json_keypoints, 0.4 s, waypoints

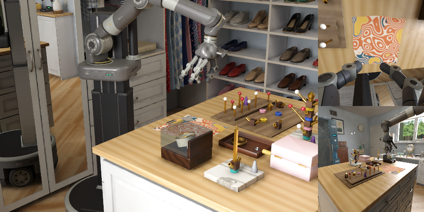R 286 617 234, 8 -13 -99, 84 -52 14, 38, tips 0 -32 175, 30 124 157, 0 30 178, -30 125 157. Base. Camera 2259 936 823, -91 -25 -34, -26 97 -2
{"arm": {"points": [276.1, 632.7, 352.9, 261.1, 632.4, 230.3, 310.2, 601.8, 238.3], "thumb": [0.0, -31.6, 175.4], "index": [30.3, 124.4, 157.2], "middle": [0.0, 30.1, 178.2], "ring": [-30.3, 124.6, 157.2]}, "base": [0.0, 0.0, 0.000]}

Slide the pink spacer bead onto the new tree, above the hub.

{"arm": {"points": [275.7, 633.1, 353.1, 260.8, 632.7, 230.6, 309.8, 602.2, 238.6], "thumb": [0.0, -31.4, 175.3], "index": [30.3, 124.5, 157.6], "middle": [0.0, 30.2, 178.1], "ring": [-30.3, 124.6, 157.4]}, "base": [28.5, 0.9, 0.072]}
